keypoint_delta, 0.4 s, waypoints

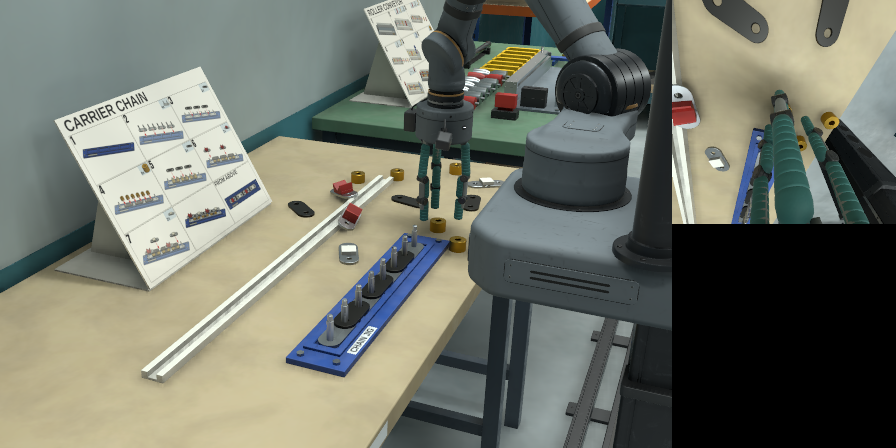R 191 579 1457, 0 100 1, 81 0 58, 58. Base. Camera 1471, 0 39 92, 100 0 0

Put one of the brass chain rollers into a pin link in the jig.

R499523499509500505490501491
